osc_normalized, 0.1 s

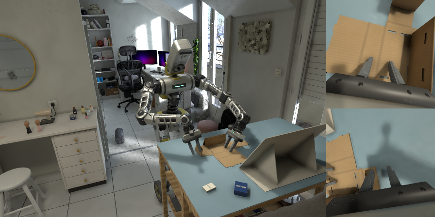R 563 -128 43, 36 14 -92, -7 -98 -18, 35. L 593 89 18, -3 -49 -87, -100 8 0, 44. Base. Camera 1468 -689 724, -87 35 -35, 39 92 -6

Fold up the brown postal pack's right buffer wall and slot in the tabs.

[0.001, 0.049, 0.037, 0.052, -0.006, -0.001, 0.35, 0.000, 0.000, 0.000, 0.000, 0.000, 0.000, 0.19, 0.000, 0.000, 0.000]
